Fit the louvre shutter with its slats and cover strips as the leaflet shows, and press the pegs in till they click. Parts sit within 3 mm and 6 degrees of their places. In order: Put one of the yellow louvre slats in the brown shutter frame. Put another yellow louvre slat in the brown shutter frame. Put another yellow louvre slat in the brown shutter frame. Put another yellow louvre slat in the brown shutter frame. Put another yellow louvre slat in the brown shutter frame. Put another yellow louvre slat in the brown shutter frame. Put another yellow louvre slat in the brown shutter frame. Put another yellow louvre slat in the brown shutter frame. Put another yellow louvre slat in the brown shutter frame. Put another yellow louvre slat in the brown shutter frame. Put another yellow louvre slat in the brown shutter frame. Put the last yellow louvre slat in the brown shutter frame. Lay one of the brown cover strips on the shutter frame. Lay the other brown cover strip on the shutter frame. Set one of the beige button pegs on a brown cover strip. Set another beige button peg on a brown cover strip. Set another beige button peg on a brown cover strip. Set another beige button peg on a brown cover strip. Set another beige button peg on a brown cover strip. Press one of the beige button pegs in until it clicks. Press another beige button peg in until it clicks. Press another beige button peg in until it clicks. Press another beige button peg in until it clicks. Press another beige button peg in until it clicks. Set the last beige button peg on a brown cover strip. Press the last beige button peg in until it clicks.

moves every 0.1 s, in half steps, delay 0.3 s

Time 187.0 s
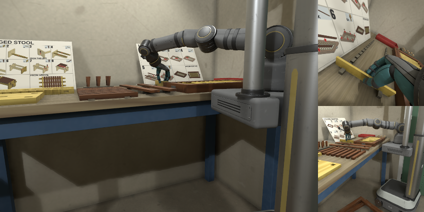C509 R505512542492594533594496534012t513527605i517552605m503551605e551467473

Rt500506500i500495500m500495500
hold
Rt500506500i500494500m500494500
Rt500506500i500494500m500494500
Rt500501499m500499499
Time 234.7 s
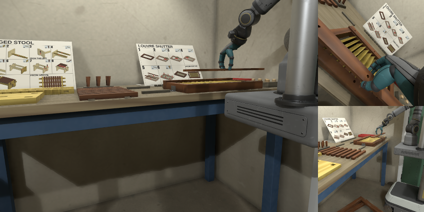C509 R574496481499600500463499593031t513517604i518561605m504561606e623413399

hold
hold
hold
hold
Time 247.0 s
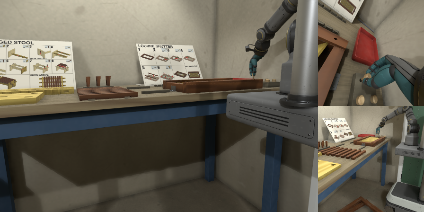C509 R627503533499600500514500599011t513526605i518551605m503550605e630428434

R501494502t500508498
hold
hold
hold
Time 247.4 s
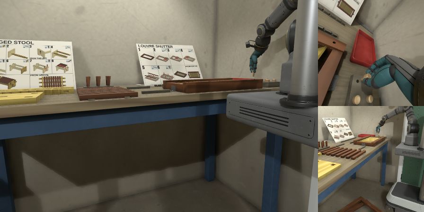C509 R628499533499600500514500599011t513526605i518550605m503550606e630427433

R497496500
R492490499
R484478500
R474470501
R456466501502494499500
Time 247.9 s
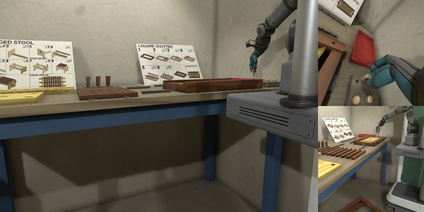C509 R628499533499600500514500599011t513526605i518550605m503550606e630427433

R435472498500486500500
R412482497500478500500e489494499
R400492494500472500500e491498502
R393498495500468500500t500507498m501495498
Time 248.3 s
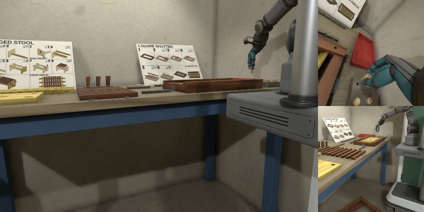C509 R624494533499600500514500599011t513526605i518550605m503550606e628425432

R388500493500468500500
R388500493501468502500
R390498492501468502500
R391498494501468502500
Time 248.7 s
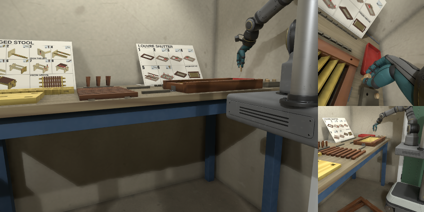C509 R605492532500600500496500600011t513526605i518550605m503549606e625424433

R393498495500468500500
R393498495500468500500
R391498494501468502500t500508498i499496499e487518530
R391496494501468502500e485522534
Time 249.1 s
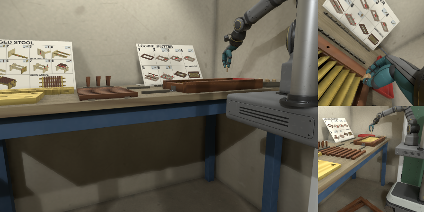C509 R589492531499600501480499598011t513526605i518550605m504549606e623425434

R393498495501468502500
R404502499500472500500t501509498
R419510498500476500500
R449516499
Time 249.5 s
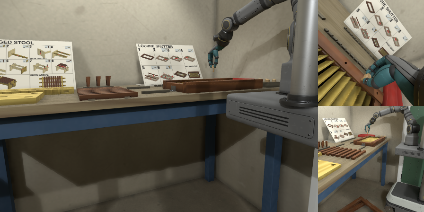C509 R568492529499600501460499591011t513526605i518550605m504549606e619429441

R475518498501492502500
R492520497
R499522498
R500522497
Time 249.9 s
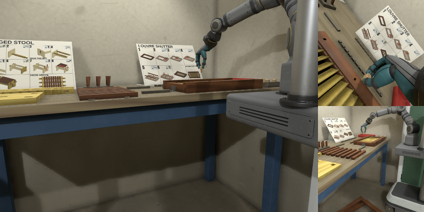C509 R555493529499600501448499586011t513526605i518550605m504549606e616431445

R500520500
R502514499
R502510499
R502506499
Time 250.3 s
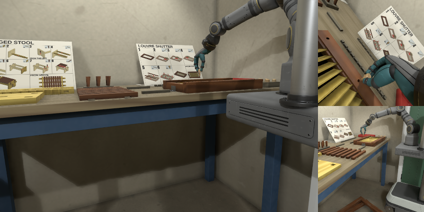C509 R554497529499600501448498585011t513526605i518550605m504549606e616432446

hold
hold
hold
R500500500
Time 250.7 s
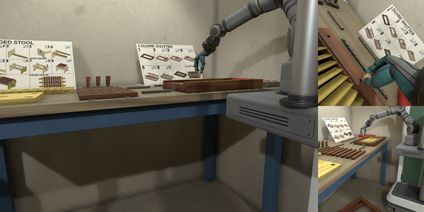C509 R554499528498600501448498585011t513526605i518550605m504549606e616432446

R498502501
R498504501502500499500t499508498m500495497
R498506501
R500508500
R500508500
R500508500
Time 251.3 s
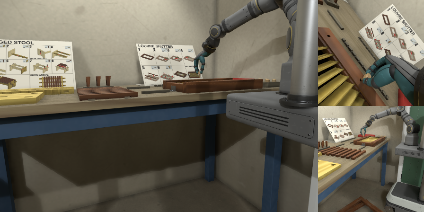C509 R554500529499600502448498585011t513526605i518550605m504549606e615433446

R500508500
R500506500
R501506502
R501506502
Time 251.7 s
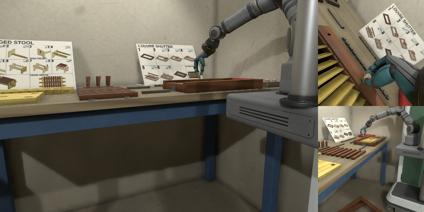C509 R554501529499600502448498585011t513526605i518550605m503549605e615433447

R500506503
R501506502
R501508502
R501510502
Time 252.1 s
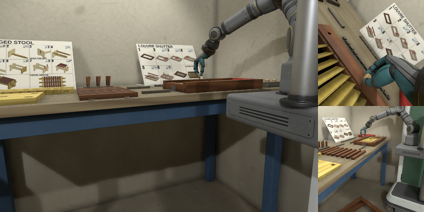C509 R554502529499600502448498585011t513526605i518550605m503549605e615433447

R500512500
hold
R500510500
hold
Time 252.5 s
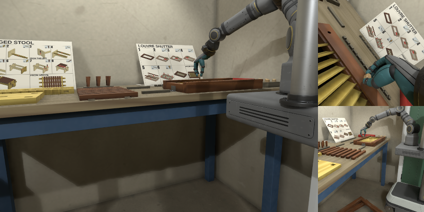C509 R554503529499600502448498585011t513526605i518550605m503549605e615433447

hold
hold
hold
R500504500
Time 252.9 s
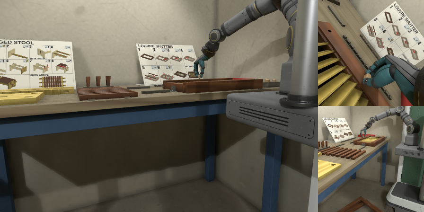C509 R554504529499600502448498585011t513526605i518550605m503549605e614434448

R500506500
R500508500
R500510500
hold
R500510500
hold
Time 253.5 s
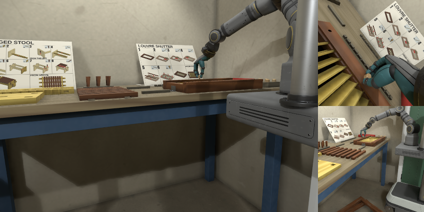C509 R554505529499600502448498585011t513526605i518550605m503549605e614434448

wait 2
Rt500506498i500498499m500497499
Rt500502500i500499500m500499500
Rt500499500i500501500m500501500
Rt500499500i500502500
Rt500498500i500502500m500502500
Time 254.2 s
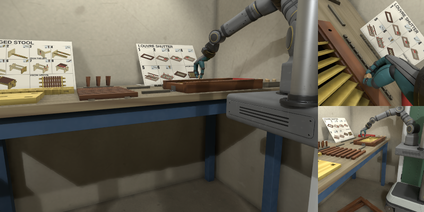C509 R554505529499600502448497585011t513525605i518549605m503549604e614434448

Rt500498500i500503500m500503500
Rt500494500i500506500m500507500
Rt500491499i500509500m500510500
R501500502
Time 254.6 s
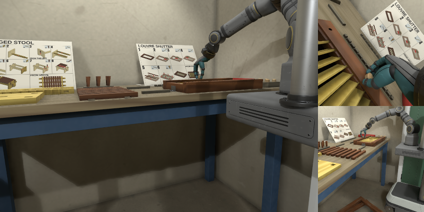C509 R554506529499600502448498585015t513524605i518552605m503551605e614434448

Rt500497500m500505501
Rt500501500
hold
hold
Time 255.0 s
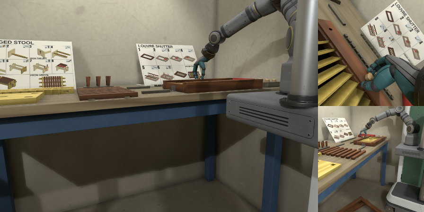C509 R554506529499600502448498585031t513516604i518560605m503560605e614434448

hold
R500494500
R500486500
R500474500
R503464500
R516458500
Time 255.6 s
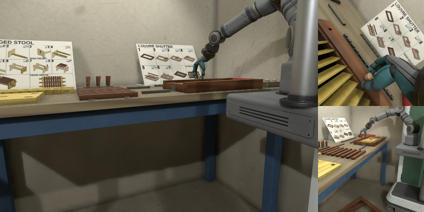C509 R554506529499600502448498585031t513518604i518561605m503561605e614434448

R533456498
R558464497500506500500e534484476
R580474497500512500500e539482469
R597488496500522500500e537476460
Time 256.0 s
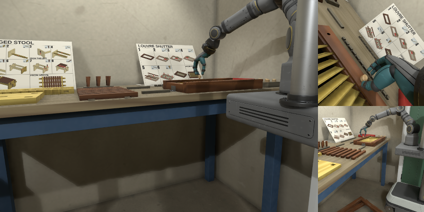C509 R555500529499600502448498585031t513518604i518561605m503561605e615433446

R607496492500528500500e530472455
R613502490499532498500
R616504487499532498500
R616506487497532500500
